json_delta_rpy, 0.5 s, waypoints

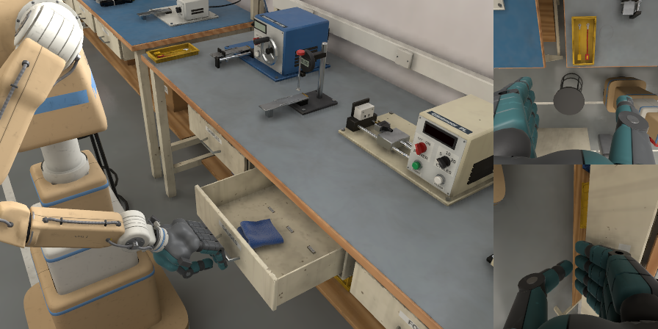R 252 -393 21, 71 0 -70, 70 1 71, 3, tips 0 -19 180, 43 9 183, 14 9 183, -14 9 183, -43 9 183. L 473 699 461, 3 0 -100, 0 -100 0, 156, tips 0 97 180, 43 -93 183, 14 -93 183, -14 -93 183, -43 -93 183. Camera -115 -1193 942, 42 70 -58, 86 -52 0

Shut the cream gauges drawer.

{"right": {"position": {"x": 80.9, "y": 0.2, "z": -0.6}, "rotation": {"roll": 0.0, "pitch": 0.5, "yaw": 0.1}, "grip": 0.00, "thumb": {"thumb_x": 0.0, "thumb_y": 6.9, "thumb_z": 1.0}, "index": {"index_x": 0.0, "index_y": -2.1, "index_z": 0.0}, "middle": {"middle_x": 0.0, "middle_y": -2.1, "middle_z": 0.0}, "ring": {"ring_x": 0.0, "ring_y": -2.1, "ring_z": 0.0}, "little": {"little_x": 0.0, "little_y": -2.1, "little_z": 0.0}}, "left": {"position": {"x": 0.1, "y": -0.1, "z": -0.2}}}
